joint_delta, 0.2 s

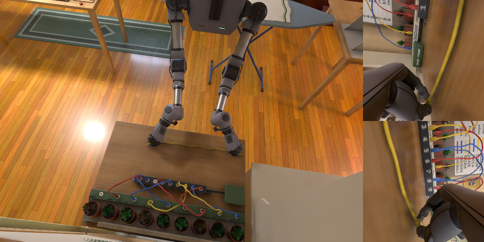R joints 35 -9 44 -68 -35 18, 723 -254 20, 28 -68 -68, 96 23 17, 0, tips 12 36 123, 21 55 125, 5 43 65, -12 41 57, -27 39 53. L joints 34 -12 43 -75 -44 27, 700 252 19, 17 72 -67, -98 7 -17, 0, tips 14 -36 124, 21 -56 125, 5 -44 63, -12 -43 55, -28 -40 51. Torso joints 458. Base. Camera 1176 -43 1158, -48 -4 -87, -15 99 3

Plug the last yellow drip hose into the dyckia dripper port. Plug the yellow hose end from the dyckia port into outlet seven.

R500500500500500500501t507520493i499480491m500500498r500500499l500501499 L500500500500500500501t507478491i498522490m500500500r500500500l500500500 B500500500
